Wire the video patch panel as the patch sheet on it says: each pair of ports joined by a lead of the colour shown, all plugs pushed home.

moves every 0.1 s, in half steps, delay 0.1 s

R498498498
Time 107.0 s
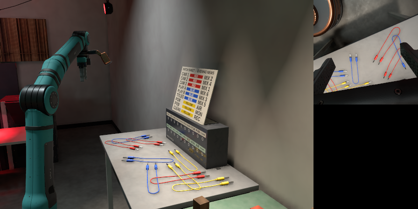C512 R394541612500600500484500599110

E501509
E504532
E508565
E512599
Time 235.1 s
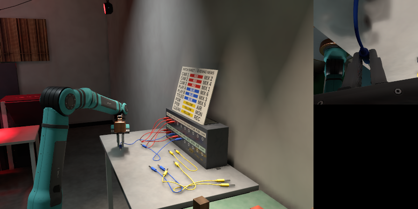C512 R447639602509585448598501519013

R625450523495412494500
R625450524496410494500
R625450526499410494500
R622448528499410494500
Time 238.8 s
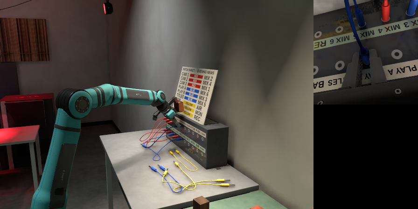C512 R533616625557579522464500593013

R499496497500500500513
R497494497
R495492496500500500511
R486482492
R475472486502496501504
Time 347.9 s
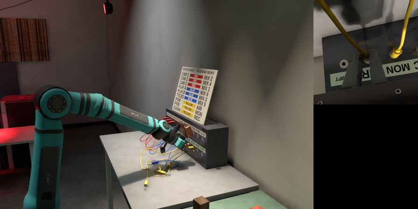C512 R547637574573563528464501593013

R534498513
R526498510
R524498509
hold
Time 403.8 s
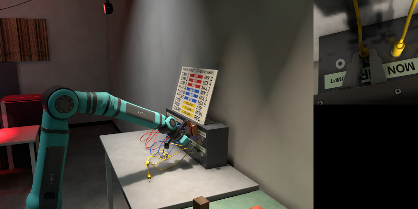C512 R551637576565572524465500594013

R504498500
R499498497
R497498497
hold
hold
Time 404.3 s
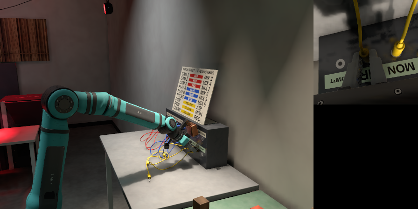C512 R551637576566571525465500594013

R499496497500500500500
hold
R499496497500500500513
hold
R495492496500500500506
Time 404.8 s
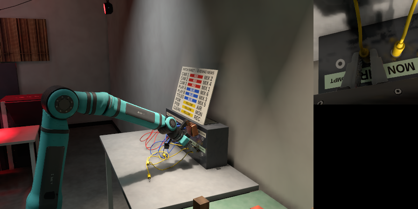C512 R551637576566571525465500594026

R485482494
R470470489500500500515
R447454482499500502500
R423442477499500504531
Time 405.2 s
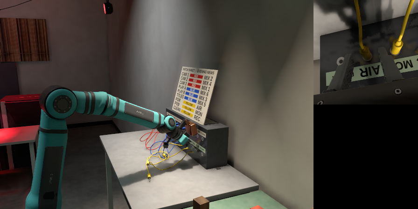C512 R550635575566571525465500594042

R398434475497500507500
R380432472496500511534
R370432470494500515500
R362432469496500516511
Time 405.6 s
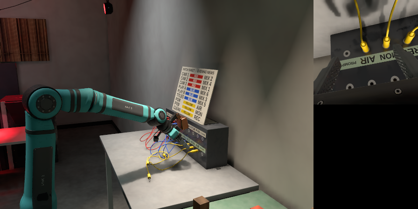C512 R537626572564573524465500594088

R359432471496500518500
R359434472494500517500
R371438473494500515500
R387446477495498513500
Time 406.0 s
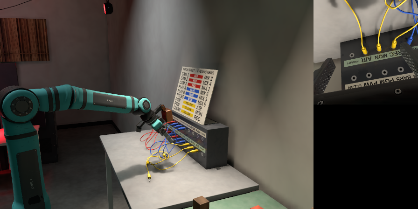C512 R514615567558579522465500594110

R413458480496498511500
R438472487
R466484493
hold
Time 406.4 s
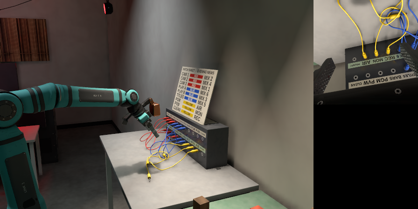C512 R495606563552583520464500593110

R494496498
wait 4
R498498499
hold
hold
R499502502500510500496
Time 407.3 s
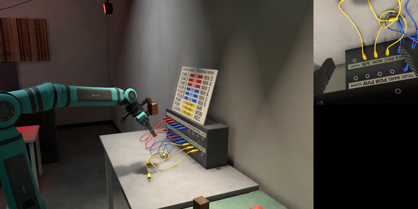C512 R493605563551584520464500593110

R498508506500520500486
R498520512500536500500
R497530516501552498485
R497542520501570498500
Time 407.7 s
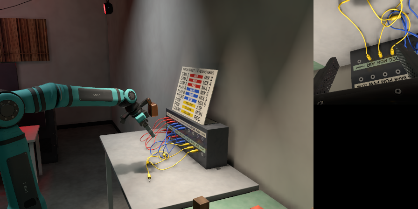C512 R493608564553584513477500597086

R496548524501582496487
R492552525498588496500
R491552526498590496493
R488554526497590496500
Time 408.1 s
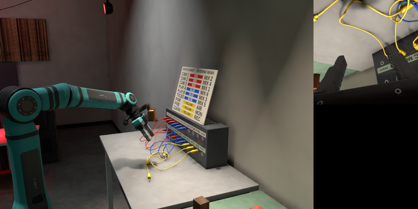C512 R492616568554583487524499597061

R488554527497592497500
R484554527496592497500
R484554527496592498500
R482554528497592500500
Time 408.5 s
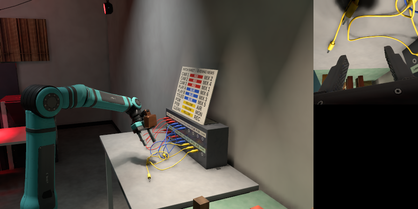C512 R490626574542582460570499571061

R480552528496590502500
R481548528496584502500
R483542525495574502500
R487532519497556501500
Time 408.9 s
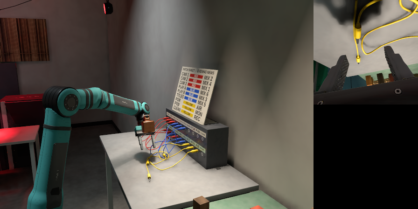C512 R487635579517581443596500528061

R491520514498538501500
R493510507500522500500
hold
hold
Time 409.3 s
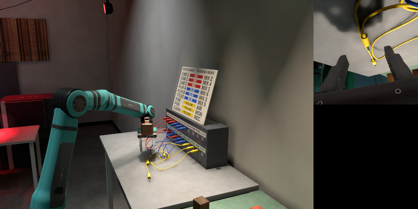C512 R486639581504580440600500506061

hold
hold
R501508486494500502465
R503518474488498499500
R504534458482498499500
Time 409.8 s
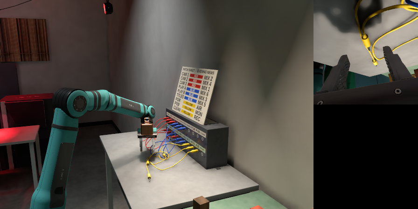C512 R486639581503580439600500505046

R504542452478498499500
R502542456482498499500
R502538468
R499528480496500500500
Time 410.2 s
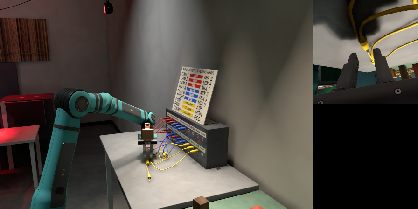C512 R487646574504572431600500506026

R501520488
R502512494
R504504496500500500494
R510500499
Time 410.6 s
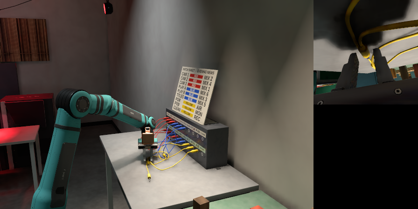C512 R487651572504571430600500506026

R516498499
R520498499
R520498499
R512498499
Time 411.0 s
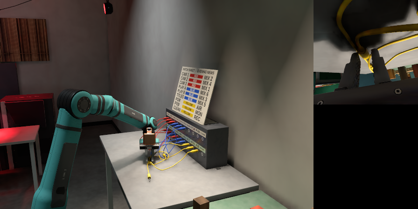C512 R490651572504571430600501506020

R506500498
R500502498
R498504498
R498504498
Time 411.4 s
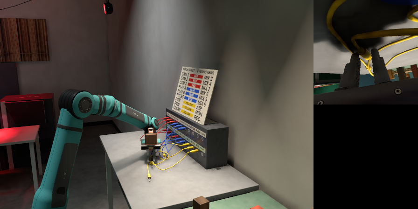C512 R491651572504571430600501506020

hold
R500500498500500500480
hold
hold
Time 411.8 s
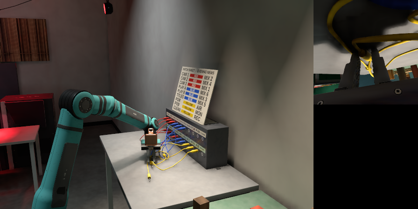C512 R491652572504571429600501506014

R498500498
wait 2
R492496500
R486490503
R478478505
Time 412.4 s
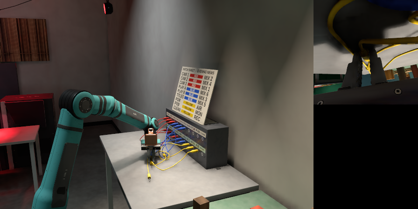C512 R491652572504571429600501506013

R474462506
R474442504500498500500
R480426503500494500500
R496418496500482500500
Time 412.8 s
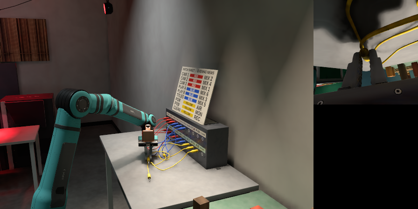C512 R487645573504571430600501507013

R519420487500468500500
R546430478500450500500
R567440473500434498500
R583450469500422498500
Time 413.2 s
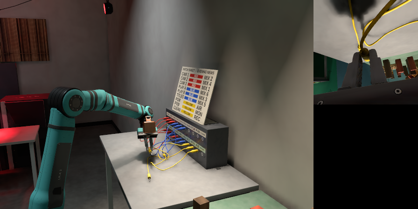C512 R491633571518571432596501526013

R588454468501414498500
R592458468501412498500
R592458470502410497500
R590458473501410496500
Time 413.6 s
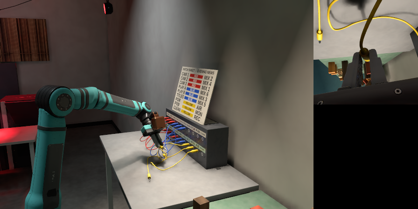C512 R506626566547571448573501568013

R587456473502410496500
R586456475502410496500
R583458476501410497500
R579460477502414499500
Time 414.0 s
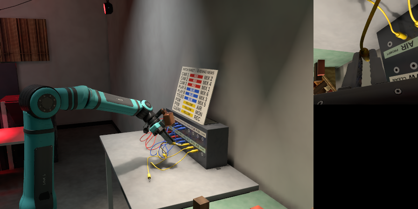C512 R521619562567571479529501596013

R573464477502420500500
R571468483504428498500
R570478487504436496500
R567488494502452496500
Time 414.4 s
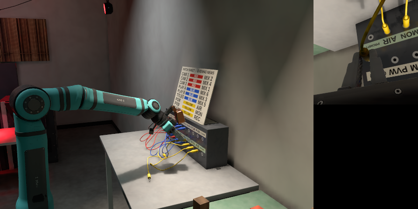C512 R534614559569572511484501599013

R559500500503468497500
R546508505501482498500
R532510506
R518506504
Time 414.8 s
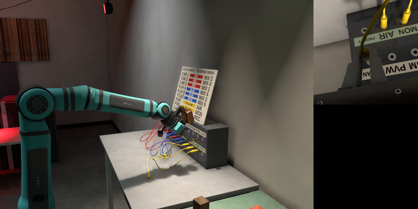C512 R543614559567571524466500594013

hold
hold
hold
hold
R506496500502500501500
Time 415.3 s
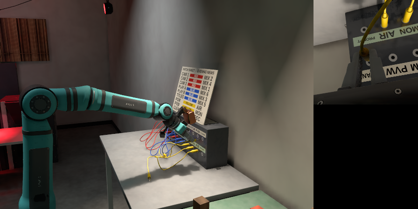C512 R545615560567570525465500594013

R514496503501500503500
R521496506
R525496507
R528496511
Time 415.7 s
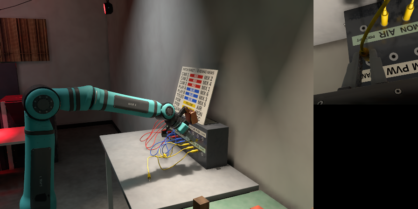C512 R548615561566571525465500594013

R532496512
R534498513
R534496511
R528496511
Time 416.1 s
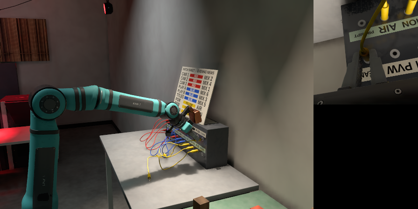C512 R552615562565571525465500594013

R524498509
R515498506
hold
R503498499
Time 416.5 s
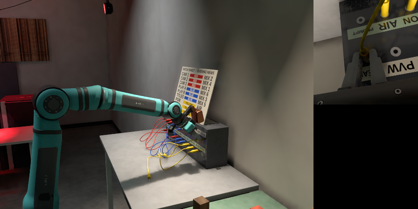C512 R555615563565572525465500594013

R497498497
R495498496
hold
hold
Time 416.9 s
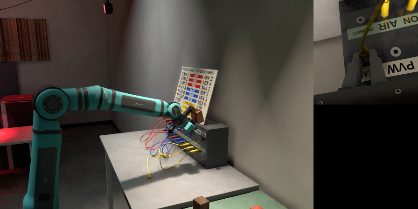C512 R555615563566571525464499593013

R497496497
R499496497500500500513
hold
R496494499500500500504
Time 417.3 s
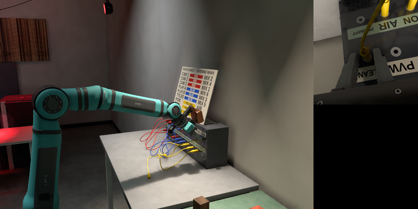C512 R555615563566571525464499593026

R487486495
R475476493500498500507
R459468491500490500500
R445466492499480502515
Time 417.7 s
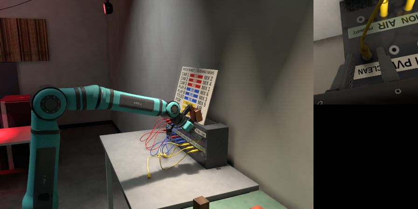C512 R553613563565571526464500593037

R432472497498464506500
R422482503494450508518
R416492512493438510500
R414502516492430509509
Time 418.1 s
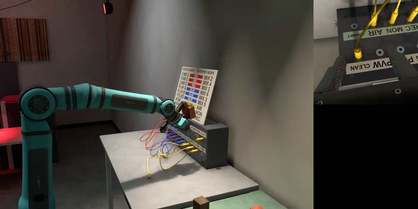C512 R542609563556574537445500583070

R413506518493424510500
R412510517492420509500
R408510517491418508500
R408510515487418506500
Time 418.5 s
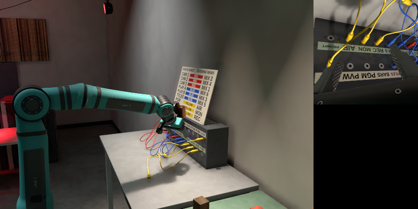C512 R527611566533579552415501552079

R415508511489424506500
R424506510489432504500
R441506505493448504500
R458504503494462503500
